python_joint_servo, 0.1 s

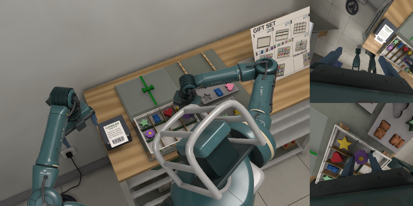R joints 89 67 -96 121 -94 84 118, 381 -281 934, 0 0 -100, -91 -42 0, 41. L joints 116 32 -89 83 -69 107 -126, 477 158 1189, 0 0 -100, 0 -100 0, 110. Torso joints 404. Base. Camera -156 323 2147, 46 -36 -81, -69 -72 -7
right.servo_j([1.548, 1.177, -1.674, 2.105, -1.643, 1.473, 2.068])
right.gripper.move(0.041)
left.servo_j([2.032, 0.561, -1.554, 1.441, -1.205, 1.872, -2.200])
left.gripper.move(0.110)
torso.move(0.404)
base.move(0.000, 0.000, 0.000)

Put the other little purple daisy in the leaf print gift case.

right.servo_j([1.522, 1.177, -1.685, 2.095, -1.668, 1.447, 2.062])
right.gripper.move(0.031)
